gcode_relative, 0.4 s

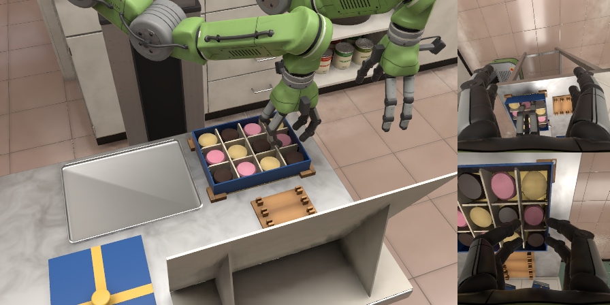R 415 216 952, -1 -1 -100, -5 100 -1, 40, tips 19 -28 146, 18 29 147, -18 28 147, -18 -28 146. L 448 401 1034, 0 0 -100, 99 -13 0, 126, tips 19 73 147, 18 -74 146, -18 -74 146, -18 74 146. Base. Camera 1014 -100 1630, -64 19 -75, 28 96 1

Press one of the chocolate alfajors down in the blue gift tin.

T1 G91 G1 X30.5 Y-0.4 Z1.0 A0.0 B0.0 C0.0 S39.6
T2 G91 G1 X0.1 Y-0.1 Z0.0
